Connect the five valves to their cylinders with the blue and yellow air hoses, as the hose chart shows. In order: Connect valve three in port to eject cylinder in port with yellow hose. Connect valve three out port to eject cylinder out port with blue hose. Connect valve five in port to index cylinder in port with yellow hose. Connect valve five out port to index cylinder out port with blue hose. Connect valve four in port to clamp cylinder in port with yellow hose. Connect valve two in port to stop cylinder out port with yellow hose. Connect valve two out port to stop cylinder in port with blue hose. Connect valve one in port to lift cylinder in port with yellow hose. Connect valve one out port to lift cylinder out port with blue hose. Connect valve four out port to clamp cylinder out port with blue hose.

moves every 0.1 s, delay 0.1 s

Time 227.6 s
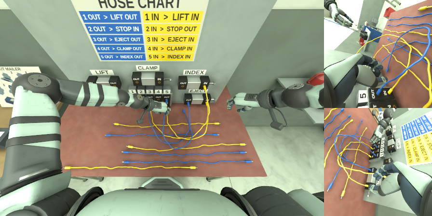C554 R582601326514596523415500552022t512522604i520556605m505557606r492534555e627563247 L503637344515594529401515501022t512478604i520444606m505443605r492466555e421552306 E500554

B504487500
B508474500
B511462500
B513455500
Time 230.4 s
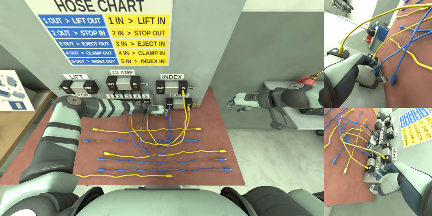C554 R582601326514596523415500552022t512522604i520556605m505557606r492534555e627563247 L504662357530592526406533495022t512478604i520444606m505443605r492466555e426580309 E500554

L505517507
L502508503
hold
hold
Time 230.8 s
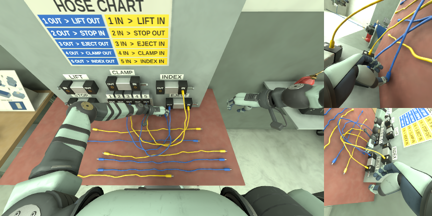C554 R582601326514596523415500552022t512522604i520556605m505557606r492534555e627563247 L505667359531592526406533494022t512478604i520444606m505443605r492466555e430584309 E500554

hold
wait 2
L500499500
L500499501
hold
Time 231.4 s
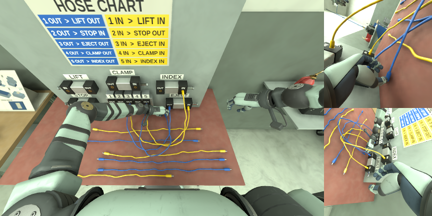C554 R582601326514596523415500552022t512522604i520556605m505557606r492534555e627563247 L505667359531592526406533494022t512478604i520444606m505443605r492466555e430585310 E500554

hold
hold
L499501499
L499504500
L500506500
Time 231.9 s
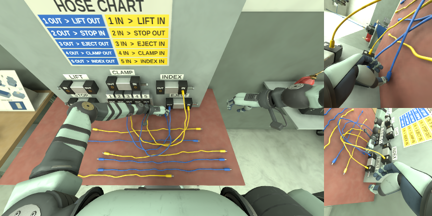C554 R582601326514596523415500552022t512522604i520556605m505557606r492534555e627563247 L505667360531592526406533494022t512478604i520444606m505443605r492466555e430585310 E500554

L502507501
L504507502
L506508503
L507508504500500500500m500501500
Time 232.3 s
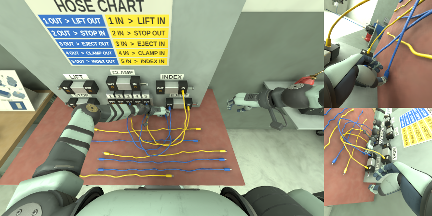C554 R582601326514596523415500552022t512522604i520556605m505557606r492534555e627563248 L507670361531591526406533495022t512478604i520444606m505443605r492466555e433588310 E500554

L506509504
L505510503
L504511503
L503512502
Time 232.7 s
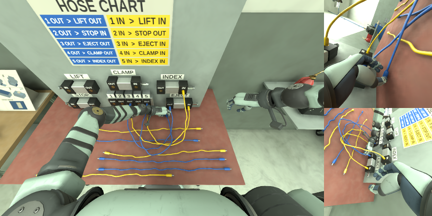C554 R583601327514596523415500552022t512522604i520556605m505557606r492534555e628563249 L509672363533590527407536496022t512478604i520444606m506443605r492466555e437592310 E500554

L503511501
Lm499503499
L503509501m498504499
Lm498505499
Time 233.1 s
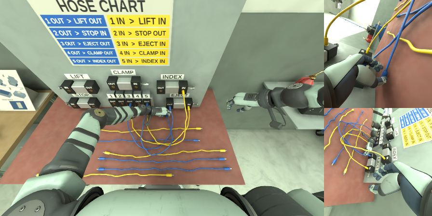C554 R583601327514596523415500552022t512522604i520556605m505557606r492534555e628563249 L509673363534590528407537496023t512478604i520444606m506441606r492466555e438594310 E500554

hold
Lm499505499
Lm499505499
Lm499505499
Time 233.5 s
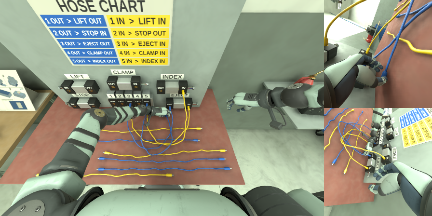C554 R583601327514596523415500552022t512522604i520556605m505557606r492534555e628563249 L509673363535590528407537496022t512478604i520444606m505442605r492466555e437594310 E500554

Lm499505499
Lm499505499
L501508502m499505499
L500506502m499505499
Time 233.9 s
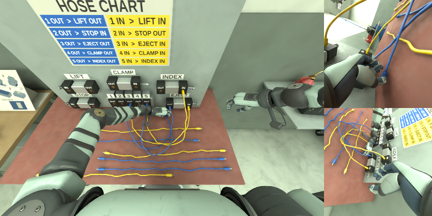C554 R583601327514596523415500552022t512522604i520556605m505557606r492534555e628563249 L509673363535590528407537497022t512478604i520444606m505443605r492466555e437594310 E500554

L498503501
L496501500
L496499500
L496499501
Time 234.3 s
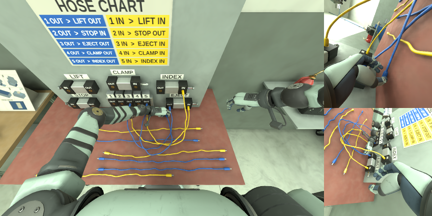C554 R582601327514596523415500552022t512522604i520556605m505557606r492534555e627563249 L508672362534590527407536496021t512478604i520444606m505445605r492466555e435592310 E500554

L496500501
Lm499502499
hold
Lm501497501
